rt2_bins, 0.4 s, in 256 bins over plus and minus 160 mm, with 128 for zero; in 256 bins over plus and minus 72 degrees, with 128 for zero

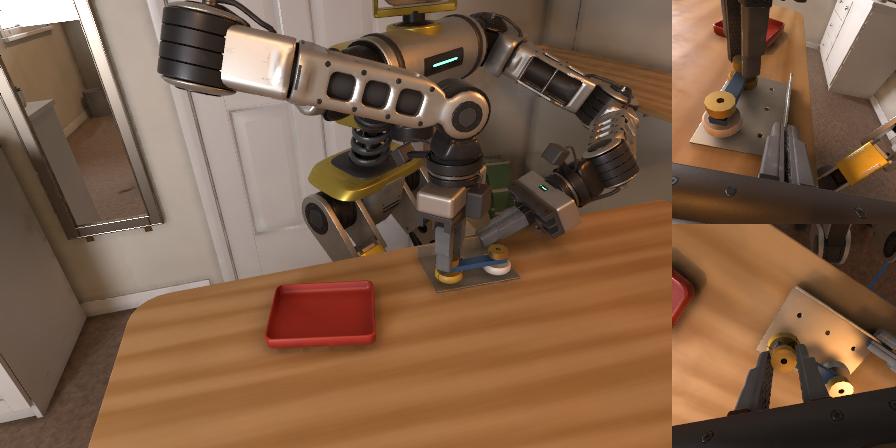R 322 -271 823, 0 0 -100, -19 98 0, 25. L 317 -164 802, -49 -74 -45, -83 55 0, 3. Base. Camera 612 -709 1189, -67 55 -51, 67 73 -9

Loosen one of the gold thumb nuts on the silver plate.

0 128 128 130 128 128 141 205 128 128 128 128 128 128 254 128 128 128
